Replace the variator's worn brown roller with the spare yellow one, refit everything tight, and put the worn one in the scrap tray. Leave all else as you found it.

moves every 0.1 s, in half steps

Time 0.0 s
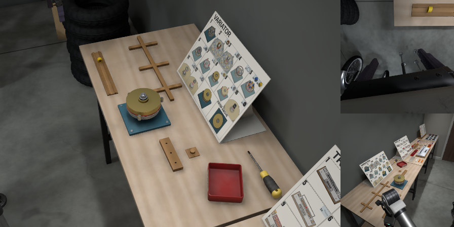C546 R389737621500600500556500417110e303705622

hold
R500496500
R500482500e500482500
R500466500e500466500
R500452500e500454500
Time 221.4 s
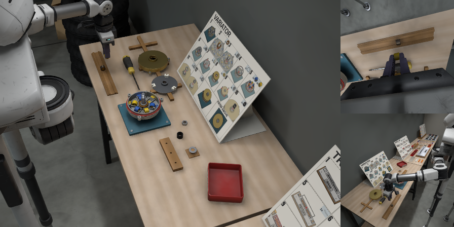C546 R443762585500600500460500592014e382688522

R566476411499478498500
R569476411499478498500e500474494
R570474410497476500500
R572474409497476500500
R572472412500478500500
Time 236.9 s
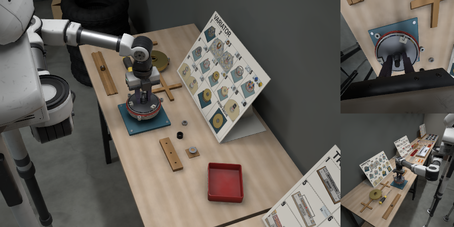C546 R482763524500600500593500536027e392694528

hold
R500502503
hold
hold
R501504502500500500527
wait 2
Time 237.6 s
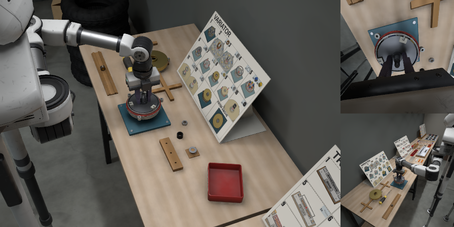C546 R482764524500600500593500536034e393694528

hold
hold
hold
R497492500
R498476501
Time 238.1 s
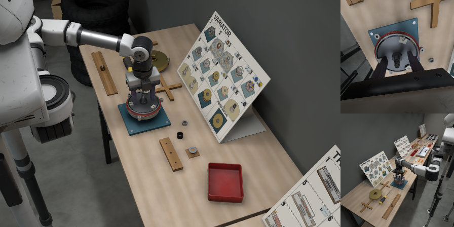C546 R482763525500600500593500536054e392694528

R498456501
R500436506
R502438517
R505458536
R507482563
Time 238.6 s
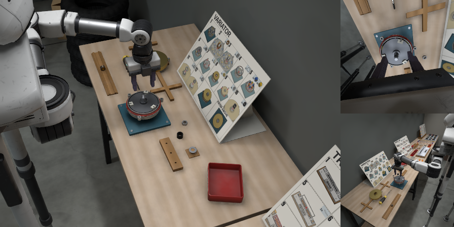C546 R483750530500600500593500536054e392688527

R509498593
R510510613
R513520621
R511528623
R507528624
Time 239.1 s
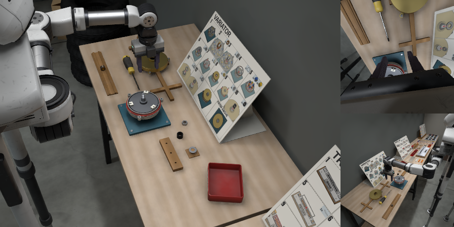C546 R485754560500600499593501536054e399692530

R505528625
R510528624
R510530618
R508530610
R505524594
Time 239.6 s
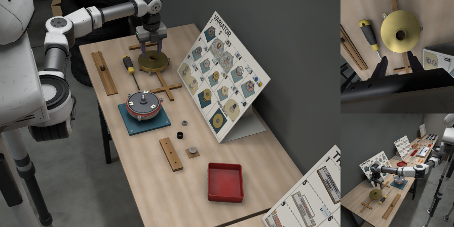C546 R487761588500600499593501536054e415699534

R503516577
R505512554
R504512529
R502512511
hold
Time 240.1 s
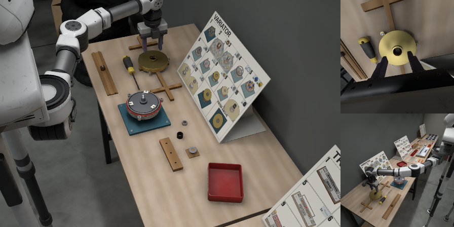C546 R488764600500600499593500536054e426702535

hold
hold
R500514500
R502528499
R503542497
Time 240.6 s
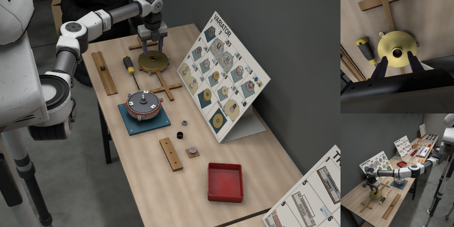C546 R488767601500600500593500536054e426704535

R503544497
R500534497
R500518500
R500508500
R500504500
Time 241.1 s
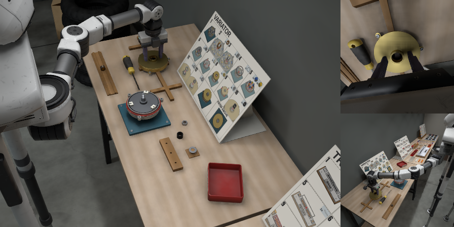C546 R488774600500600500593500536054e426707535

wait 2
R500500500500500500460
R500500500500500500460
R500500500500500500460
hold
R500500500500500500460
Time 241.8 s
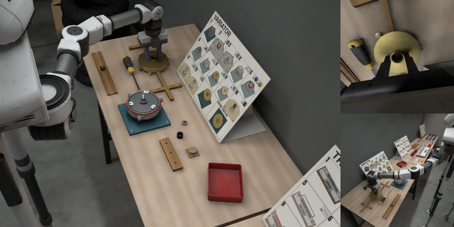C546 R488775600500600500593500536038e426707535

R500500500500500500490
R500496500500500500490
R500482500500500500490
R502464499
R502444490
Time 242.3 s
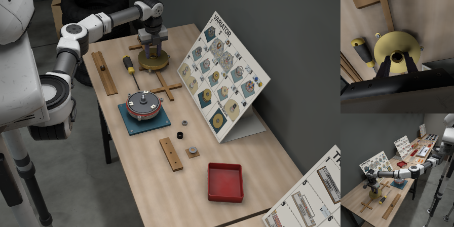C546 R488771600500600500593500536037e426706535

R500430479
R496436453
R493450424
R493458400
R492456387
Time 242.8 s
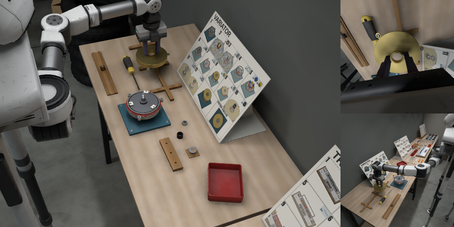C546 R487756582500600501593500536037e412696534

R491456383
R490456384
R490458382
R492462380
R490472376
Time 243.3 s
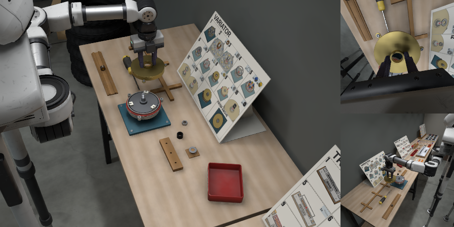C546 R485745551500600501593500536037e398687529

R489482377e470488487
R491490386e478492490
R494498402
R495516425
R497528447
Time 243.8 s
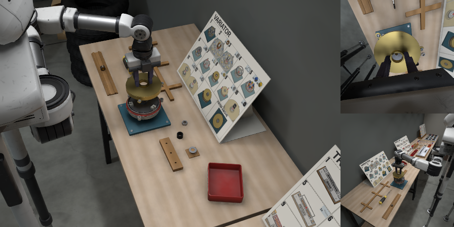C546 R483745526500600500593500536037e392684526

R499528474
R499520493
R499512498
hold
hold
hold
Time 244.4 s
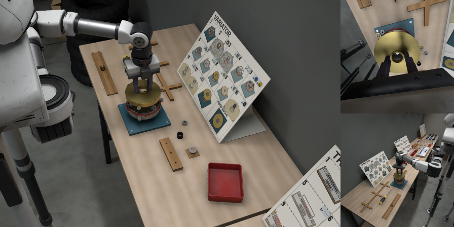C546 R482749523500600500593500536037e392687526

R503508503
R501520504
R501532504
R500536503
R500530500
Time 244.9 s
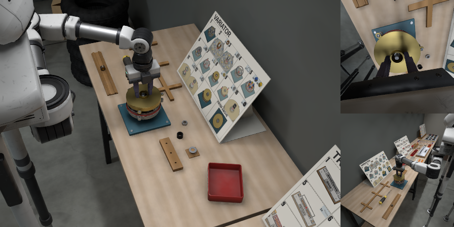C546 R483756524500600500593500536037e392689527

R498522501
R500516500
R500514500
R502512499
R500510500
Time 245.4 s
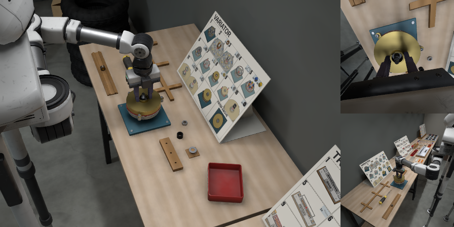C546 R483761524500600500593500536037e392692528

R500506500
hold
hold
R500506500500500500514
R500506500500500500513
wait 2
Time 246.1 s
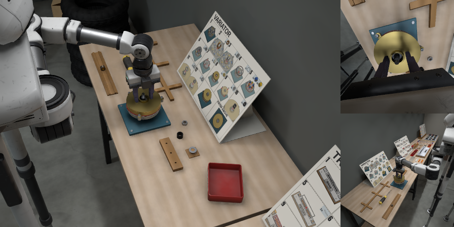C546 R483761524500600500593500536051e393692528

hold
hold
R498492501
R498476501
R497460505
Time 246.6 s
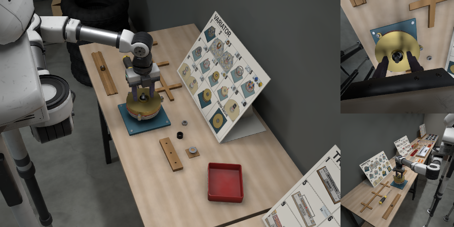C546 R482758524500600500593500536050e392691528

R498448513
R492452531
R488470556
R480492581
R473512603
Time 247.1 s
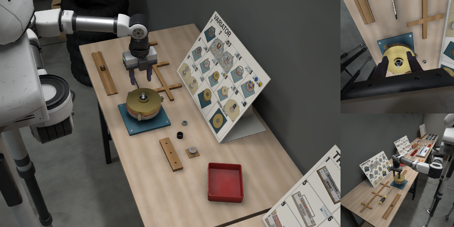C546 R479750538500600499593500536050e390688526

R468526613
R466534614
R467536611
R467536608
R467534608
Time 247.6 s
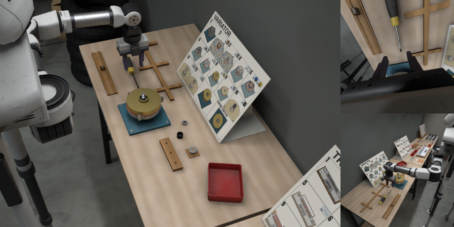C546 R470759568500600499593500536050e389695527

R465534610
R467532608
R469530601
R474526586
R479518571
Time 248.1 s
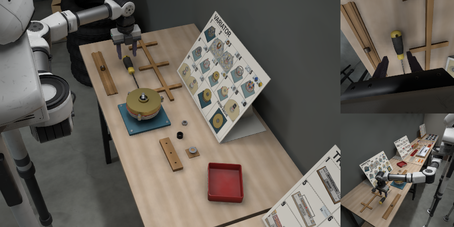C546 R462767594500600499593500536050e396701530

R486514551
R492516531
R499514514
hold
R500502500
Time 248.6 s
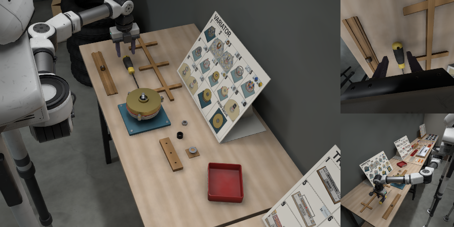C546 R460769599500600500593500536050e401703532

hold
R500500500
R503506500
R506516500500502500500
R506530498
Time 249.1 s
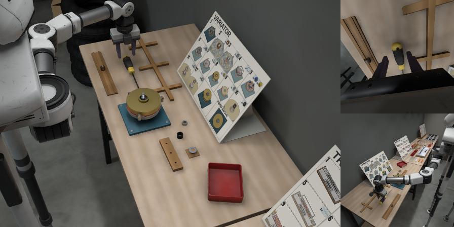C546 R461772599500600500594500535050e401704532

R506542498500502500500
R504544499
R503540500
R502530499
R500520500
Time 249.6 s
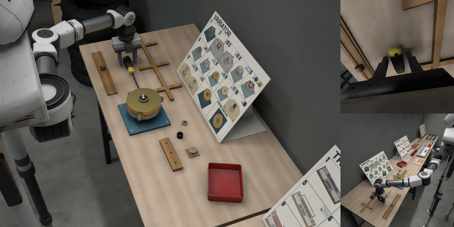C546 R462782599500600500594500534050e402709532

R498512501
hold
hold
hold
R500500500500502500460
R500500500500502500460
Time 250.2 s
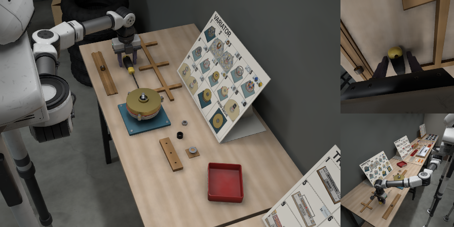C546 R461783599500600500594500534050e402710532

R500500500500500500460
hold
R500500500500500500461
hold
R502492499504500502500
